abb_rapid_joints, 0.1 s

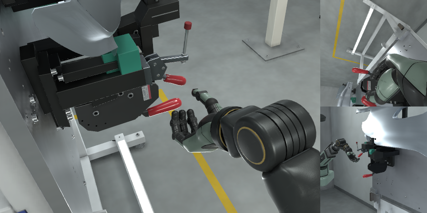R joints 39 123 51 29 6 -68 -159, 517 -385 1291, 66 -75 -1, 27 26 -93, 32, tips 15 24 124, 21 70 126, 4 73 125, -12 72 121. Torso joints 630. Camera 347 37 1701, 37 -65 -67, -90 -42 -9
MoveAbsJ [38.9,123.1,50.6,29.3,5.7,-67.9,-158.8], vmax, fine, tool0;
g_MoveTo 32.2;
Set_thumb [15.2,24.3,124.1];
Set_index [20.9,70.4,125.7];
Set_middle [4.5,72.6,125.1];
Set_ring [-12.1,71.8,121.4];
Set_torso [630.0];

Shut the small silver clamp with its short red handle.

MoveAbsJ [40.4,124.0,55.5,34.2,10.6,-67.8,-158.5], vmax, fine, tool0;
g_MoveTo 32.1;
Set_thumb [15.2,24.3,125.1];
Set_index [20.9,70.2,126.0];
Set_middle [4.5,71.6,125.1];
Set_ring [-12.1,71.0,121.4];
